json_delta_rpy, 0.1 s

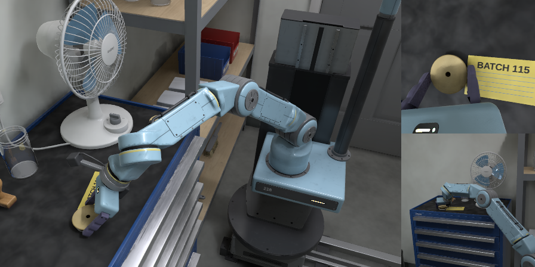R 689 -410 19, 31 -56 -77, -87 -48 0, 72. Base. Camera 1136 -7 668, -75 -24 -62, -32 95 2

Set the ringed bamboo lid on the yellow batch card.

{}
